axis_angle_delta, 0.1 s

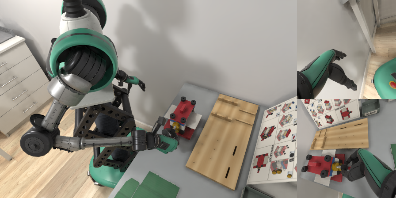R 275 -279 866, 39 76 -53, 61 -64 -47, 7, tips 15 30 124, 16 60 125, 7 45 63, -10 43 56, -22 42 51. L 185 246 667, 0 0 -100, -100 0 0, 96, tips 15 12 123, 21 -106 124, 4 -106 125, -13 -107 122, -28 -104 102. Base. Camera 126 -722 1579, 10 69 -72, 97 -24 -9

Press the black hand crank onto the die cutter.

right position: 0.0 0.1 0.0; rotation: -0.75 -0.58 -0.32 1.6; gripper: 0.0; thumb: 0.2 1.9 -0.6; index: 0.3 -1.8 -0.8; middle: 0.0 0.0 0.0; ring: 0.0 -0.1 0.0; little: 0.1 0.0 0.0
left position: 0.0 0.0 0.0
base: 0.0 0.0 0.0
